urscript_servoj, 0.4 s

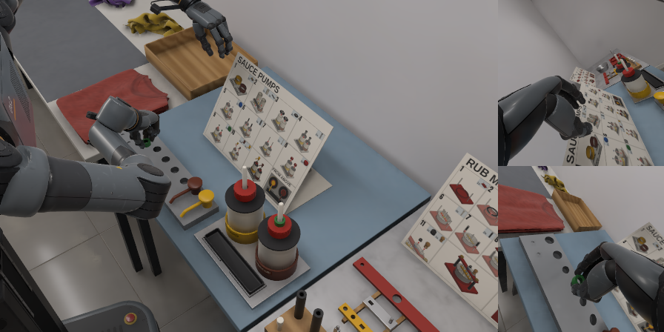R joints 54 1 -98 85 14 -57 74, 353 263 987, 0 1 -100, 69 72 1, 17, tips 16 28 124, 25 60 125, 6 62 124, -13 42 57. L joints 48 84 -56 88 149 -47 -73, 599 313 1201, 18 -33 -93, -46 80 -37, 40, tips 16 -18 124, 26 -75 125, 6 -75 125, -13 -40 67. Torso joints 898. Base. Camera 293 -784 1967, 23 63 -74, 94 -35 0
servoj([0.9370, 0.0201, -1.7067, 1.4772, 0.2393, -0.9937, 1.2872]) # right
rq_move(210) # right
set_thumb([0.016, 0.028, 0.124]) # right
set_index([0.025, 0.060, 0.125]) # right
set_middle([0.006, 0.062, 0.124]) # right
set_ring([-0.013, 0.042, 0.057]) # right
servoj([0.8446, 1.4733, -0.9694, 1.5369, 2.5919, -0.8286, -1.2804]) # left
rq_move(149) # left
set_thumb([0.016, -0.018, 0.124]) # left
set_index([0.026, -0.075, 0.125]) # left
set_middle([0.006, -0.075, 0.125]) # left
set_ring([-0.013, -0.040, 0.067]) # left
set_torso([0.898])
set_base([0.000, 0.000, 0.0000])

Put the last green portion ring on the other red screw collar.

servoj([0.9681, 0.1997, -1.6189, 1.7382, 0.2763, -1.1394, 1.2910]) # right
rq_move(249) # right
set_thumb([0.018, 0.039, 0.121]) # right
set_index([0.024, 0.053, 0.123]) # right
set_middle([0.006, 0.057, 0.123]) # right
set_ring([-0.013, 0.041, 0.058]) # right
servoj([0.8448, 1.4731, -0.9701, 1.5376, 2.5906, -0.8273, -1.2798]) # left
rq_move(148) # left
set_base([0.000, 0.000, -0.0002])
